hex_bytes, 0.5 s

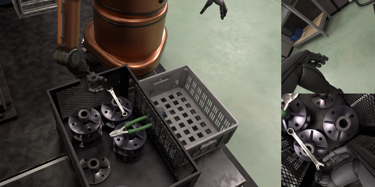R -97 851 743, 76 49 43, -41 87 -26, 29, tips 12 18 104, 20 60 105, 5 61 105, -8 34 56. L 384 749 1115, 0 100 0, -96 0 29, 81, tips 13 10 103, 18 -89 104, 3 -89 105, -11 -90 102. Camera 1311, 5 77 64, 100 -7 0

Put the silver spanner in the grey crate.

7E39709A084884B85DA1D800800800800800800800800800800800800800800800800800800000800800800800800800800800800800800800
